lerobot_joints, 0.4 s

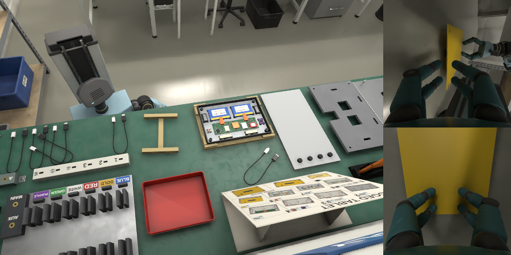R joints 53 44 -91 98 71 -51 54, 399 -102 29, 0 34 -94, 100 0 0, 40, tips 19 -28 131, 19 28 131, -19 28 131, -19 -28 131. L joints 25 52 -61 77 -45 56 -112, 400 161 57, 1 -89 -45, 1 -45 89, 16, tips 18 16 131, 19 -16 131, -19 -16 131, -19 16 131. Torso joints 8. Base. Camera 914 65 1631, -44 27 -86, 45 89 5
{"right_j1.pos": 52.7, "right_j2.pos": 44.1, "right_j3.pos": -91.3, "right_j4.pos": 97.8, "right_j5.pos": 70.6, "right_j6.pos": -50.9, "right_j7.pos": 53.7, "right_grip.pos": 36, "right_thumb_x.pos": 18.6, "right_thumb_y.pos": -28.2, "right_thumb_z.pos": 131.3, "right_index_x.pos": 18.6, "right_index_y.pos": 27.9, "right_index_z.pos": 131.2, "right_middle_x.pos": -18.6, "right_middle_y.pos": 28.3, "right_middle_z.pos": 131.1, "right_ring_x.pos": -18.6, "right_ring_y.pos": -28.4, "right_ring_z.pos": 131.3, "left_j1.pos": 25.0, "left_j2.pos": 52.3, "left_j3.pos": -61.0, "left_j4.pos": 77.2, "left_j5.pos": -44.7, "left_j6.pos": 56.2, "left_j7.pos": -112.4, "left_grip.pos": 14, "left_thumb_x.pos": 18.1, "left_thumb_y.pos": 15.9, "left_thumb_z.pos": 130.9, "left_index_x.pos": 18.6, "left_index_y.pos": -15.9, "left_index_z.pos": 131.4, "left_middle_x.pos": -18.6, "left_middle_y.pos": -16.1, "left_middle_z.pos": 131.1, "left_ring_x.pos": -18.6, "left_ring_y.pos": 15.9, "left_ring_z.pos": 131.1, "t1.pos": 8.5, "forward.pos": 0.0, "left.pos": 0.0, "turn_left.pos": 0.0}

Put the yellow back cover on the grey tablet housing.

{"right_j1.pos": 52.3, "right_j2.pos": 43.8, "right_j3.pos": -91.3, "right_j4.pos": 97.1, "right_j5.pos": 70.5, "right_j6.pos": -50.4, "right_j7.pos": 53.5, "right_grip.pos": 36, "right_thumb_x.pos": 18.7, "right_thumb_y.pos": -28.3, "right_thumb_z.pos": 131.3, "right_index_x.pos": 18.6, "right_index_y.pos": 28.5, "right_index_z.pos": 131.2, "right_middle_x.pos": -18.6, "right_middle_y.pos": 28.4, "right_middle_z.pos": 131.0, "right_ring_x.pos": -18.6, "right_ring_y.pos": -28.5, "right_ring_z.pos": 131.3, "left_j1.pos": 24.9, "left_j2.pos": 50.6, "left_j3.pos": -61.3, "left_j4.pos": 75.4, "left_j5.pos": -45.2, "left_j6.pos": 55.9, "left_j7.pos": -113.2, "left_grip.pos": 14, "left_thumb_x.pos": 18.1, "left_thumb_y.pos": 16.1, "left_thumb_z.pos": 131.0, "left_index_x.pos": 18.6, "left_index_y.pos": -16.3, "left_index_z.pos": 131.5, "left_middle_x.pos": -18.6, "left_middle_y.pos": -15.7, "left_middle_z.pos": 131.3, "left_ring_x.pos": -18.6, "left_ring_y.pos": 16.3, "left_ring_z.pos": 131.5, "t1.pos": 8.4, "forward.pos": 0.1, "left.pos": -0.2, "turn_left.pos": 0.0}
